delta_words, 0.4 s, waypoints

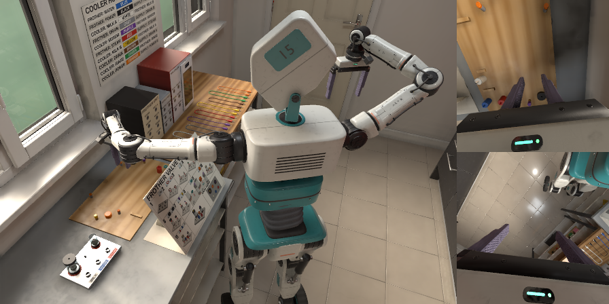R 518 739 1268, 0 100 0, -98 0 -19, 128. L -460 1068 1149, 1 100 0, -93 1 37, 46. Base. Camera 1156, 2 65 76, 100 -3 0

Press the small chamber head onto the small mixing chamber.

R right 0 L right 11 down 18 away 81 cw 17
